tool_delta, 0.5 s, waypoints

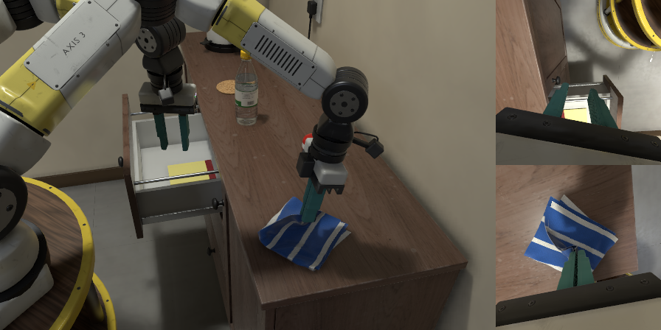R 118 588 630, -15 99 -2, 16 0 -99, 2. L -164 545 816, 0 100 8, -100 -1 7, 37. Camera 884, 0 60 80, 100 0 0

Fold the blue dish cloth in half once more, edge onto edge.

R500530501507487538498 L529391509503493518497
